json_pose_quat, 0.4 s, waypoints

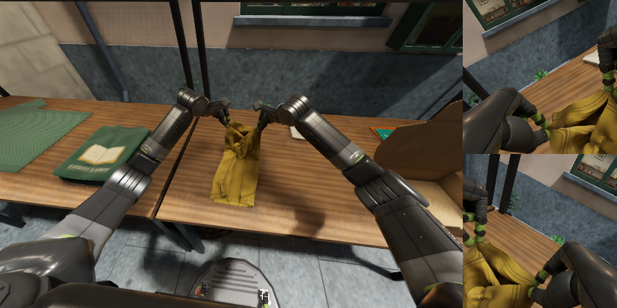R 631 -47 980, 14 27 -95, 98 10 18, 0, tips 15 32 125, 17 48 124, 6 45 63, -10 43 56, -22 41 51. L 640 95 980, 12 -29 -95, -97 17 -18, 0, tips 16 -38 125, 20 -53 126, 7 -45 62, -10 -43 56, -22 -42 51. Base. Camera 91 9 1391, 67 8 -74, 11 -99 0
{"right": {"position": [0.631, -0.047, 0.980], "rotation": [0.036, -0.652, -0.742, -0.151], "gripper": 0.000, "thumb": [0.015, 0.032, 0.125], "index": [0.017, 0.048, 0.124], "middle": [0.006, 0.045, 0.063], "ring": [-0.010, 0.043, 0.056], "little": [-0.022, 0.041, 0.051]}, "left": {"position": [0.640, 0.095, 0.980], "rotation": [0.044, 0.626, -0.764, 0.153], "gripper": 0.000, "thumb": [0.016, -0.038, 0.125], "index": [0.020, -0.053, 0.126], "middle": [0.007, -0.045, 0.062], "ring": [-0.010, -0.043, 0.056], "little": [-0.022, -0.042, 0.051]}, "base": [0.000, 0.000, 0.000]}

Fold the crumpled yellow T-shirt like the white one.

{"right": {"position": [0.631, -0.047, 0.981], "rotation": [0.041, -0.653, -0.741, -0.152], "thumb": [0.016, 0.050, 0.120], "index": [0.020, 0.034, 0.119], "little": [-0.021, 0.041, 0.051]}, "left": {"position": [0.640, 0.095, 0.981], "rotation": [0.044, 0.626, -0.764, 0.148], "thumb": [0.017, -0.055, 0.119], "index": [0.020, -0.035, 0.119], "middle": [0.007, -0.044, 0.063], "little": [-0.021, -0.042, 0.051]}, "base": [0.001, 0.000, 0.000]}
